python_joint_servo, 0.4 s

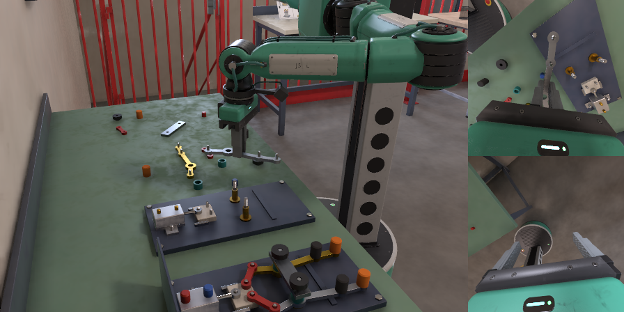R joints 94 64 -67 120 -75 112 -116, 456 -321 1143, -1 0 -100, -9 -100 0, 110. L joints 80 95 -84 115 89 -86 -7, 411 546 963, 0 0 -100, 45 89 0, 11. Torso joints 629. Base. Camera 471 1393 1397, -5 -88 -47, -100 6 0
right.servo_j([1.635, 1.124, -1.166, 2.086, -1.300, 1.954, -2.029])
right.gripper.move(0.110)
left.servo_j([1.403, 1.664, -1.461, 2.003, 1.560, -1.510, -0.127])
left.gripper.move(0.011)
torso.move(0.629)
base.move(0.000, 0.000, 0.000)

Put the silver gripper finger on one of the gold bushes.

right.servo_j([1.634, 1.124, -1.167, 2.086, -1.302, 1.953, -2.030])
left.servo_j([1.464, 1.761, -1.524, 1.803, 1.575, -1.509, 0.113])
left.gripper.move(0.000)
